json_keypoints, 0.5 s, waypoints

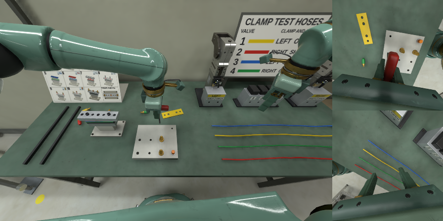R 401 -405 200, 0 -1 -100, 69 -72 0, 61. L 432 2 142, 1 -1 -100, -99 17 -1, 16. Base. Camera 149 -8 501, 63 -6 -77, -10 -100 0
{"right": {"points": [401.5, -403.9, 320.4, 373.2, -375.4, 200.3, 429.2, -433.7, 200.5]}, "left": {"points": [431.0, 3.0, 262.0, 413.7, 5.3, 141.9, 449.7, -0.8, 142.1]}, "base": [0.0, 0.0, 0.000]}

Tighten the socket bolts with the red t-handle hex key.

{"right": {"points": [401.3, -403.6, 320.6, 373.1, -375.0, 200.5, 429.1, -433.4, 200.8]}, "left": {"points": [448.4, 152.4, 313.5, 438.6, 156.1, 193.6, 457.4, 149.3, 193.5]}, "base": [0.0, 0.1, 0.000]}
